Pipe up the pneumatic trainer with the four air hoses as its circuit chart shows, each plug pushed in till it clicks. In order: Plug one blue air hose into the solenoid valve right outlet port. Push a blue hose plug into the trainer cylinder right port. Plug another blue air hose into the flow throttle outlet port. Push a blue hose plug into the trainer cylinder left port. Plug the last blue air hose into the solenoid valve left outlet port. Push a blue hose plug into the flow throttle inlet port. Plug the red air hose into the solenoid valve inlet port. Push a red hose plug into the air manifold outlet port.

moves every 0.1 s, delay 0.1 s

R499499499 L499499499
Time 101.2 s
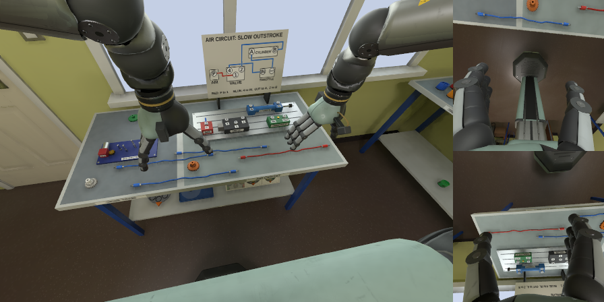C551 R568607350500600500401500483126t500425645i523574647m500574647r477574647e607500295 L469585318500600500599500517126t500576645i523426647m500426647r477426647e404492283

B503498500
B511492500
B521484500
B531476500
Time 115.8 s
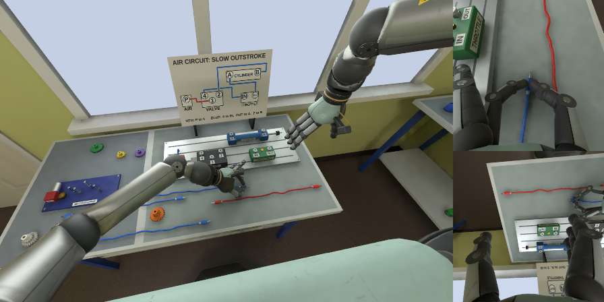C551 R568606350500600500401500483126t500425645i523574647m500574647r477574647e607500295 L515667340565574517506517402014t500517644i523403634m500485645r477404634e410613281

L500497500497502510500
L501497500497501510500m500498501
L500498500497501509500t500501500
L499498499497501507500
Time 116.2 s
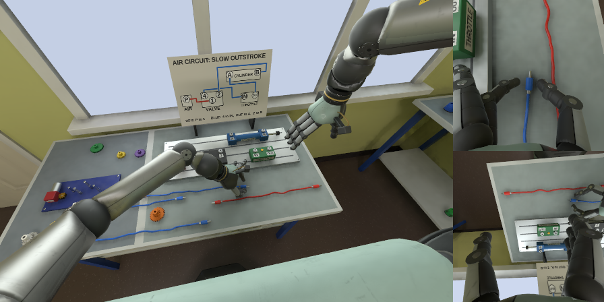C551 R568607350500600500401500483126t500425645i523574647m500574647r477574647e607500295 L515667340554583512502513401028t500523645i523402633m500478647r477398630e416608288

L500498499498501505500
L499499499499501503500
hold
hold
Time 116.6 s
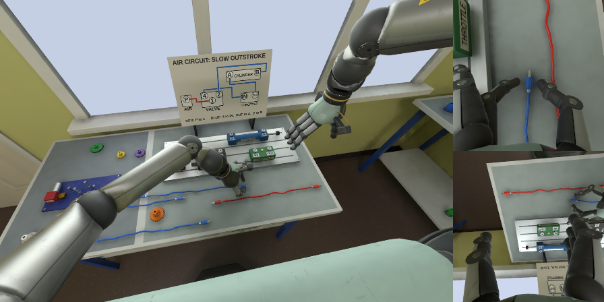C551 R568606350500600500401500483126t500425645i523574647m500574647r477574647e607500295 L515667340550586510500511401027t500523645i523402633m500478647r477398630e419606291

hold
L500501499
L499503499
L498504499
L498504499
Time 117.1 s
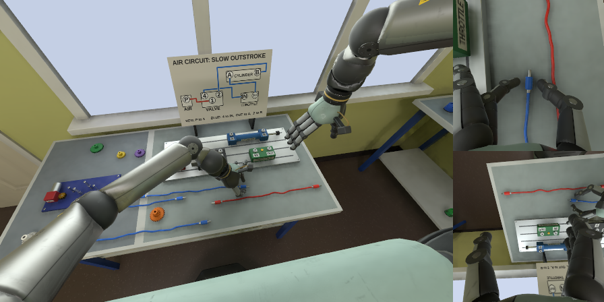C551 R568607350500600500401500483126t500425645i523574647m500574647r477574647e607500295 L515668340550586510500511401027t500523645i523402633m500478647r477398630e419607291

L498504499
L498504499
hold
L498503499
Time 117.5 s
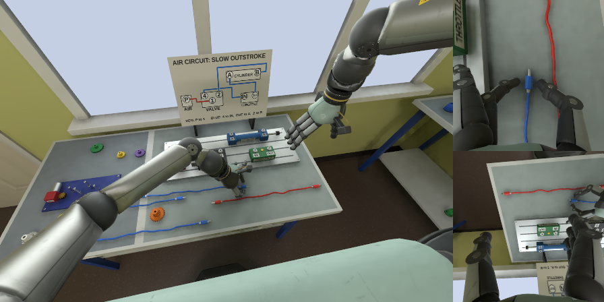C551 R568606350500600500401500483126t500425645i523574647m500574647r477574647e607500295 L515669341550586510500511401027t500523645i523402633m500478647r477398630e419607291

hold
hold
Lt500500501i500494495m500511499r500499499
Lt500484499
Li500494495m500512498r500499499
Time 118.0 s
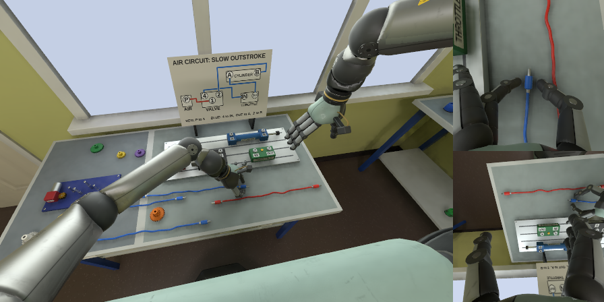C551 R568607350500600500401500483126t500425645i523574647m500574647r477574647e607500295 L515669340550586509500511401018t500521645i523399631m500486646r477397629e419607291

Lm500510498
Lt500491499i500499499m500510498
Lm500513496
hold
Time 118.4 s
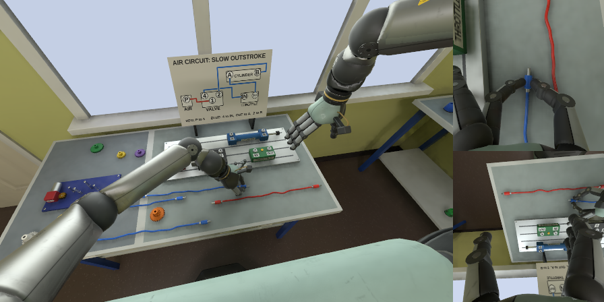C551 R568607350500600500401500483126t500425645i523574647m500574647r477574647e607500295 L515669341550586509500511401006t500512645i523396628m500488647r477397628e419607290

hold
hold
L499501499
L499498499
L499495499
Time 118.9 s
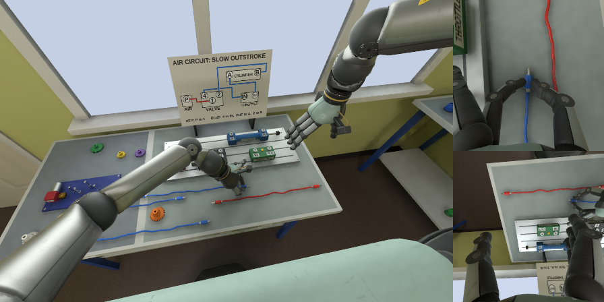C551 R568607350500600500401500483126t500425645i523574647m500574647r477574647e607500295 L515669340550586510500511401006t500512646i523396628m500489647r477397628e418607290

L499493499
L499492499t500492498m500507497
L500491499t500492498m500507497
L500490499t500492498
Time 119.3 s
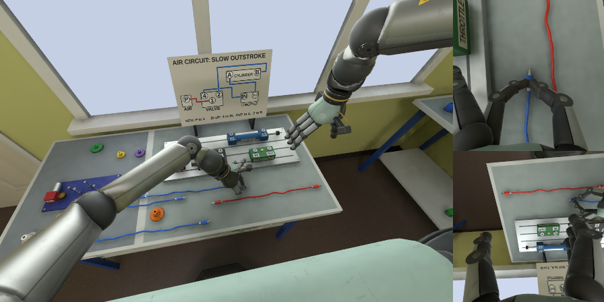C551 R568606350500600500401500483126t500425645i523574647m500574647r477574647e607500295 L514666340550586510500511401000t500508645i523396628m500494645r477397628e418606291

L500491499
L499492499m500507497
L499494499
hold
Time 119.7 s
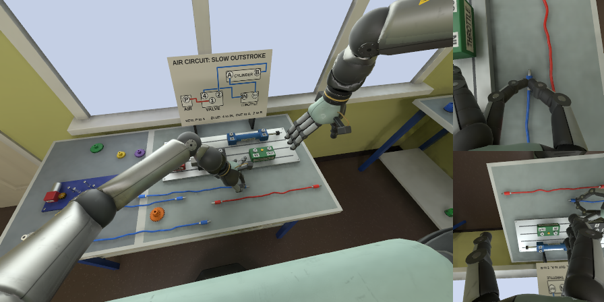C551 R568606350500600500401500483126t500425645i523574647m500574647r477574647e607500295 L515663340550586510500511401000t500507645i523396628m500493646r477397628e418605291

hold
L500499499
hold
Lt500495498m500507497
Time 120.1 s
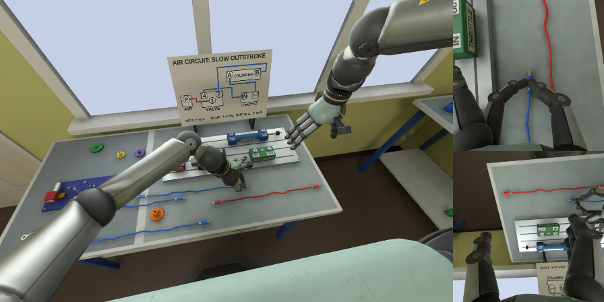C551 R568607350500600500401500483126t500425645i523574647m500574647r477574647e607500295 L515663340550586510500511401000t500507645i523396628m500493646r477397628e418605292

Lt500505502m500497501
Lt500525507m500473507
Lt500550505i500501501m500450505r500501500
Lt500557500m500440499r500501501
Lt500550493m500457494
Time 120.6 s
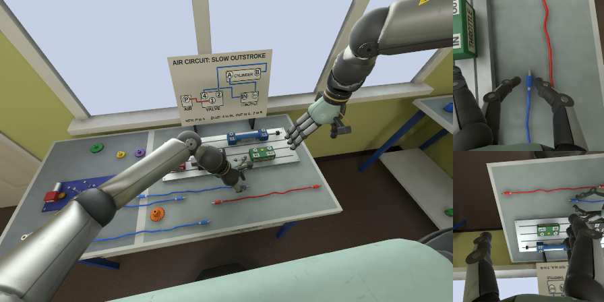C551 R568607350500600500401500483126t500425645i523574647m500574647r477574647e607500295 L515663340550586510500511401060t500536653i523397628m500459653r477398629e418605292

Lt500530492m500477494
hold
hold
Lt500501499m500501500
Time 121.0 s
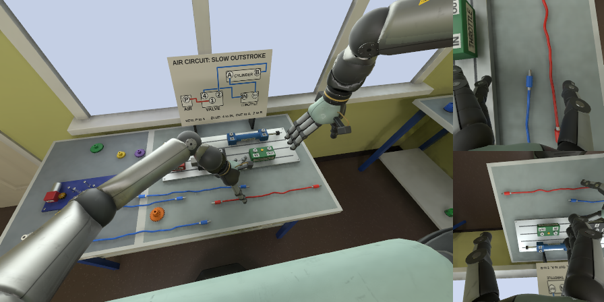C551 R568607350500600500401500483126t500425645i523574647m500574647r477574647e607500295 L515663340550586510500511401126t500573646i523397629m500427647r477397629e418605292

L499499499500500501500t500497500m500505500
L500500499500500502500t500493500m500508500
L500500499500500503500t500491499m500509499
L500500499499499503500t500490499m500510499
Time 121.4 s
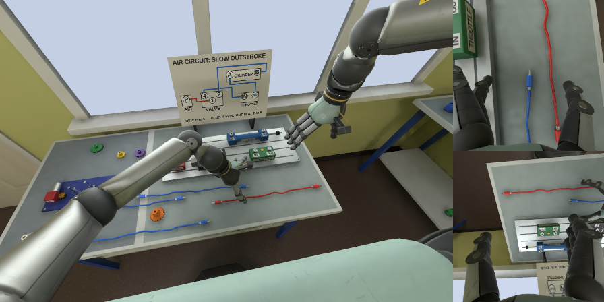C551 R568607350500600500401500483126t500425645i523574647m500574647r477574647e607500295 L515663340548587510499511401118t500569646i523397629m500434647r477398629e419605293

L500499499499499503500t500491500m500510500
L501499499500500503500t500493500m500510500
L500499499500500503500t500494500m500511500
L500500499500500503500t500494500m500511500
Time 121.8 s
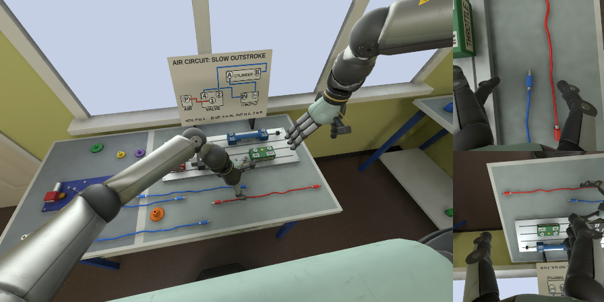C551 R568607350500600500401500483126t500425645i523574647m500574647r477574647e607500295 L515663340544589509500510401095t500559645i523397629m500446647r477398629e422603294

L500500499500500503500t500493500m500512496
L500500499499499503500t500492500m500512491
L500499499499499503500t500491500m500511487e505493506
L500499499500500503500t500491497m500510488
